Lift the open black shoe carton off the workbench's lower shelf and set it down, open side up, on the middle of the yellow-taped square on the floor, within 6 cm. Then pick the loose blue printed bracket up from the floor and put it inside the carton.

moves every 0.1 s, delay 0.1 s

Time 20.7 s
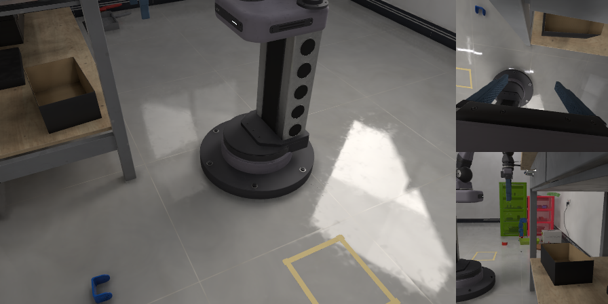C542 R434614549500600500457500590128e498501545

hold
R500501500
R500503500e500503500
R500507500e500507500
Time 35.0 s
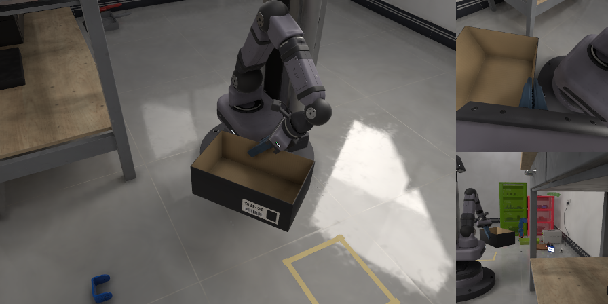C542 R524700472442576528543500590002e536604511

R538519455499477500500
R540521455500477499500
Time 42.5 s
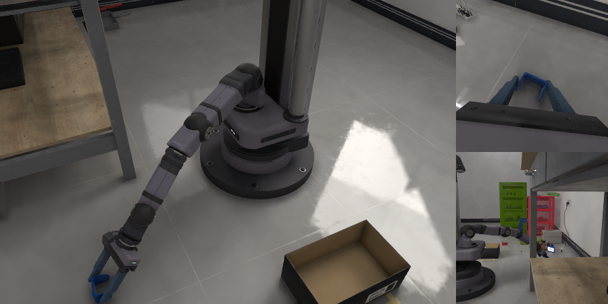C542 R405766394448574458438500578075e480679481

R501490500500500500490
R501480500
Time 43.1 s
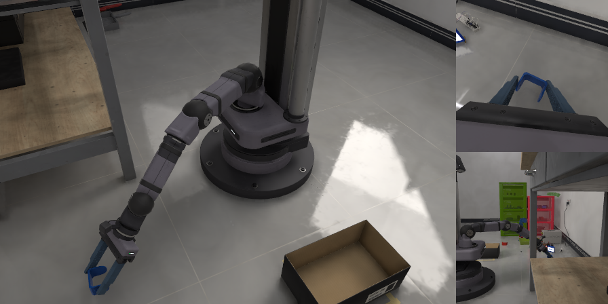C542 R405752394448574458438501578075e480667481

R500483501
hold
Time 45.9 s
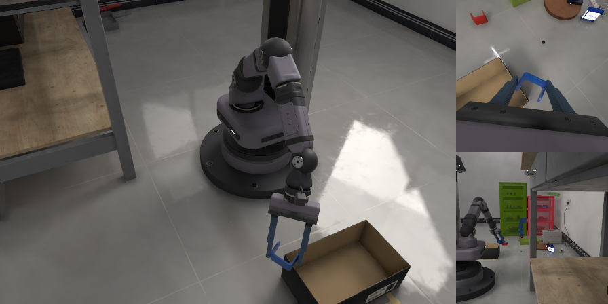C542 R544728395485586452404500529075e536622488

R561510504500489500500
R561514503499487499500
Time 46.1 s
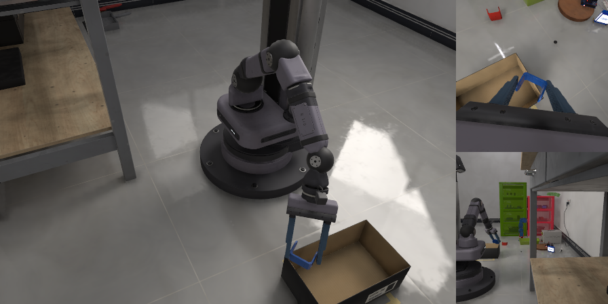C542 R558730396488586451402499522075e542623489

R560521502499486499500
R558527502498486500500
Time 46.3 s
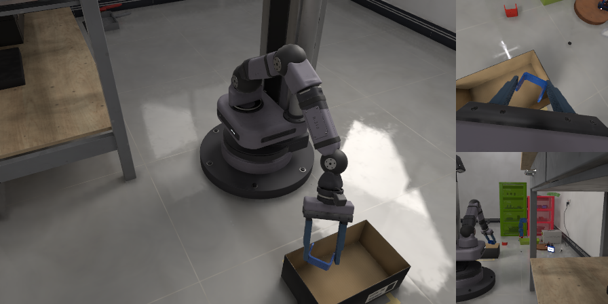C542 R571733396494586449401500512074e547626488

R551533502498486500500
R545536502498487499500
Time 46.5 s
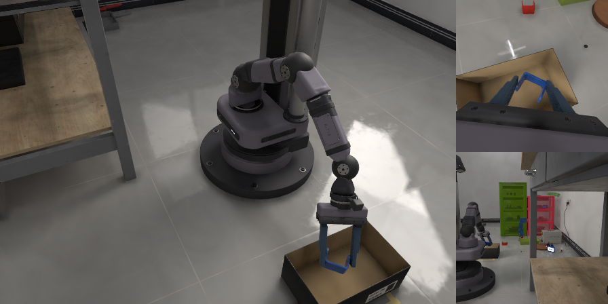C542 R584740397499585448400499501075e553632487

R536538500498489499500
R527537498498491499500
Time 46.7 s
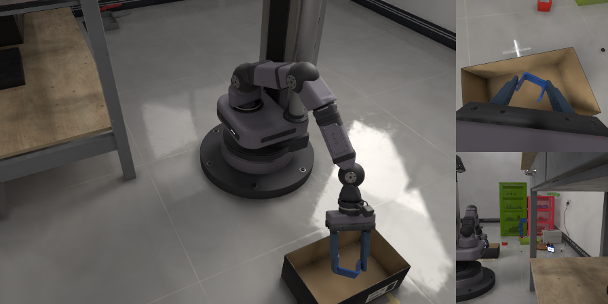C542 R593748397504585447400499492075e557638486

R517533498499493499500
R511527499499496499500
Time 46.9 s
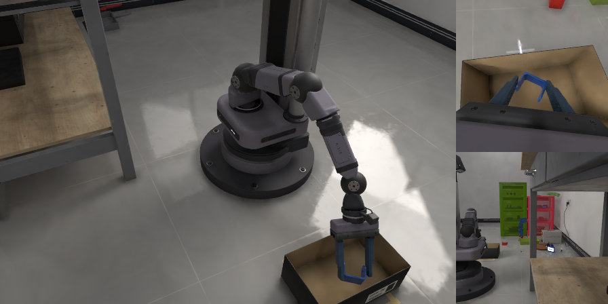C542 R598756397507584447401500486075e560645484

R506522500499498500500
R503517500
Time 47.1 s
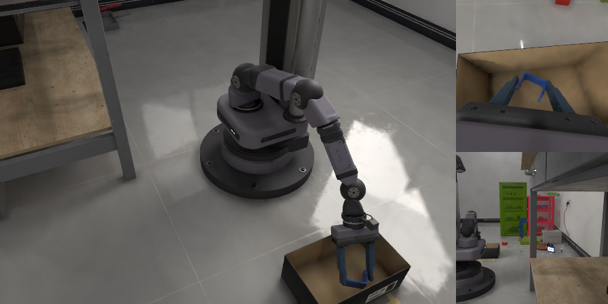C542 R600762397509584446401500484075e561650483

R501509500
hold
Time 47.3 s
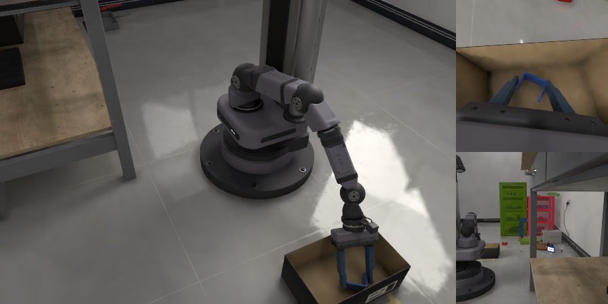C542 R600764397509584446401500483075e562654482

hold
R500500500500500500500
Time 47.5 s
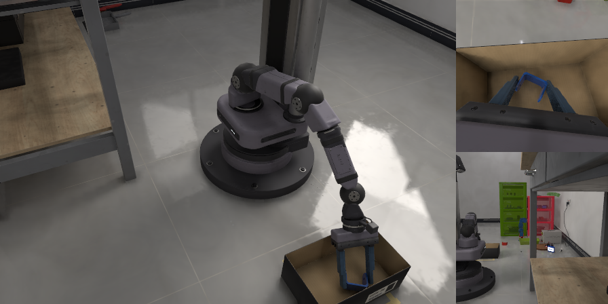C542 R601764397509583446401500483074e562654482

hold
hold
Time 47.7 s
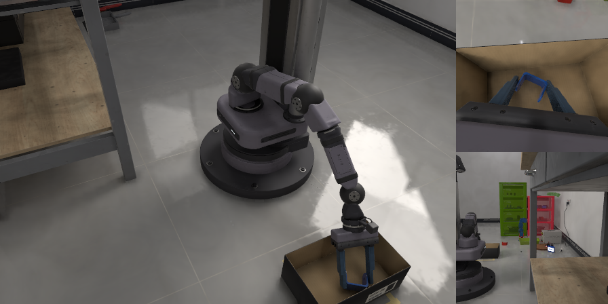C542 R601764396509583446401500483074e562654482

hold
R500500500500500500520
hold
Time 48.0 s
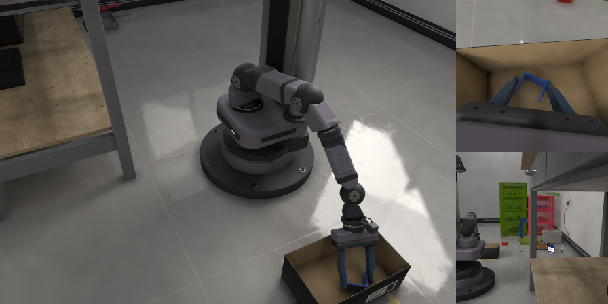C542 R601764396509583446401500483077e562654482

hold
hold
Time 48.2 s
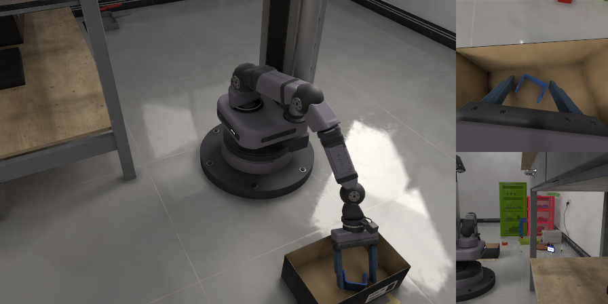C542 R601764397509583446401500483094e562654482

hold
R499494500
R498485500501500500500
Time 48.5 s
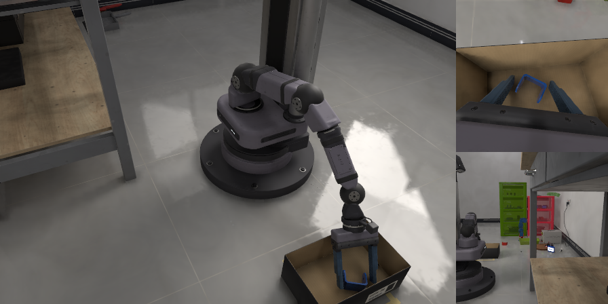C542 R601764397509583446401500483094e562654482

R498475501
R498469504
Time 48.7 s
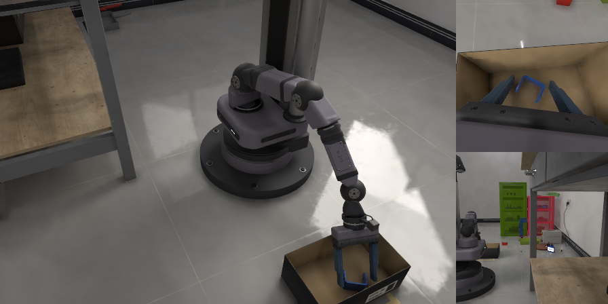C542 R600760397509584446401500483094e562652483

R499463507
R499459509
